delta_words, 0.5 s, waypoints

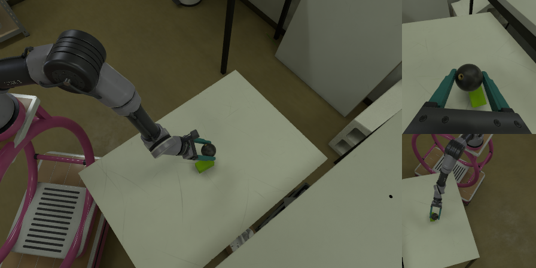R 34 1016 409, 71 69 17, 23 0 -97, 59. Camera 1828, 0 90 43, 100 0 0

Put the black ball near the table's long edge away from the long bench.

R left 9 down 3 away 201 ccw 18 close 10
